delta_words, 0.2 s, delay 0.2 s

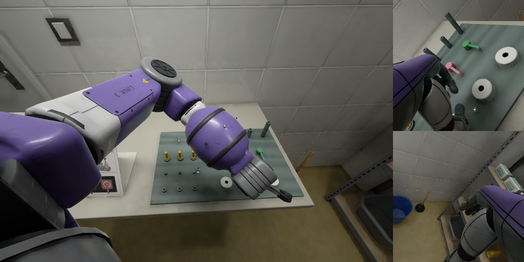R 542 149 -27, 0 100 0, 60 0 80, 96, tips 15 -12 123, 21 106 124, 4 106 125, -13 107 122. L 153 490 255, -7 100 2, -33 0 -94, 11, tips 17 -28 106, 18 -65 108, 6 -44 75, -10 -40 66. Base. Head 37 46. Camera 557, 0 72 70, 100 0 0

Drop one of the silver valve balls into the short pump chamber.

R right 0 L left 1 down 18 tipaway 0 open 1t500501500i500500500m500500500r500500500 B500500500
